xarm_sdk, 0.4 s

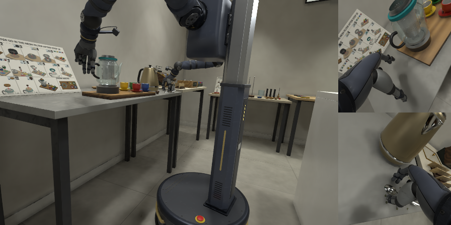R 540 -339 825, 1 0 -100, 98 -22 1, 41, tips 15 19 124, 24 75 126, 6 75 125, -10 40 66, -21 39 59. L 400 460 932, 0 0 -100, -94 34 0, 96, tips 15 12 123, 24 -106 124, 7 -106 126, -10 -40 66, -21 -39 60. Base. Camera -366 952 931, 55 -82 -19, -82 -56 7
right.set_servo_cartesian([539.9, -338.7, 824.9, 179.5, 0.0, 77.5])
right.set_gripper_position(364)
right.move_thumb(15.4, 18.8, 124.2)
right.move_index(23.6, 74.8, 125.6)
right.move_middle(6.1, 74.9, 125.3)
right.move_ring(-10.0, 40.2, 65.6)
right.move_little(-21.3, 39.2, 59.0)
left.set_servo_cartesian([400.3, 459.8, 931.8, -179.9, 0.3, -109.8])
left.set_gripper_position(850)
left.move_thumb(14.6, 11.9, 123.1)
left.move_index(23.9, -106.0, 124.2)
left.move_middle(6.7, -105.9, 125.7)
left.move_ring(-9.8, -39.8, 66.1)
left.move_little(-21.1, -38.9, 59.7)
base.move(0.0, 0.0, 0.0)

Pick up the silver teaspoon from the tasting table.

right.set_servo_cartesian([539.5, -339.3, 813.2, 179.4, -0.1, 77.5])
right.set_gripper_position(335)
right.move_thumb(14.8, 21.7, 124.2)
right.move_index(23.6, 73.3, 125.6)
right.move_middle(6.2, 74.4, 125.3)
right.move_ring(-10.1, 40.2, 65.8)
right.move_little(-21.0, 39.7, 59.5)
left.set_servo_cartesian([400.2, 459.8, 931.9, -179.9, 0.3, -109.8])
left.move_thumb(14.3, 11.7, 123.1)
left.move_index(23.8, -105.6, 123.9)
left.move_middle(6.7, -106.0, 125.6)
left.move_ring(-9.8, -39.7, 66.1)
left.move_little(-20.8, -38.8, 59.7)
base.move(-0.1, 0.0, 0.0)
